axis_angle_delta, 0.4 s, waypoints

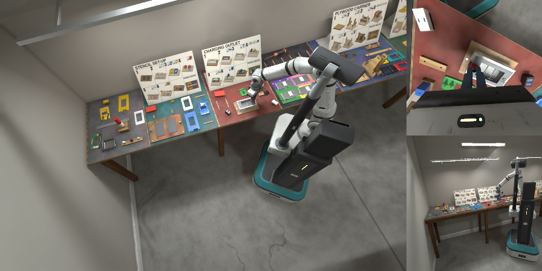R 139 423 63, 1 0 -100, -93 37 -1, 8. Base. Camera -715 314 1226, 36 25 -90, 40 -91 -9

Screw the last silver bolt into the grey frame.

position: 0.0 0.0 -0.2; gripper: 0.0
base: 0.0 0.0 0.0
